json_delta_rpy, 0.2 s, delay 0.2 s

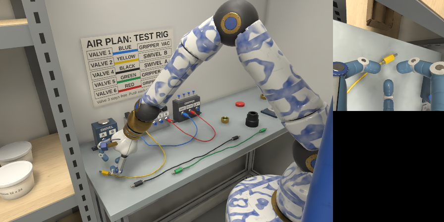R 459 418 50, 30 49 -82, 95 -12 28, 31, tips 0 -23 132, 20 12 133, -20 12 133. Base. Camera -224 462 532, 85 -32 -41, -37 -93 -5

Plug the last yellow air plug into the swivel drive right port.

{"arm": {"position": {"x": 7.5, "y": 10.8, "z": -13.0}, "rotation": {"roll": 0.2, "pitch": -0.4, "yaw": -0.5}}}
